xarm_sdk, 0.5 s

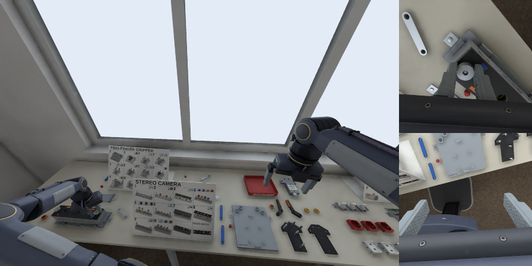R 400 -196 428, 0 0 -100, 0 -100 0, 110. L 277 640 91, 0 0 -100, -75 66 0, 24. Base. Camera 58 22 830, 81 20 -55, 24 -97 0
right.set_servo_cartesian([399.9, -196.2, 428.4, 179.9, 0.1, 0.0])
right.set_gripper_position(850)
left.set_servo_cartesian([276.6, 639.5, 90.7, 180.0, -0.3, -131.3])
left.set_gripper_position(183)
base.move(0.0, 0.0, 0.0)

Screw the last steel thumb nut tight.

right.set_servo_cartesian([399.9, -196.0, 428.5, 180.0, 0.1, 0.0])
left.set_servo_cartesian([276.4, 640.0, 89.7, 180.1, -0.1, -133.8])
left.set_gripper_position(299)
base.move(0.0, 0.1, 0.0)
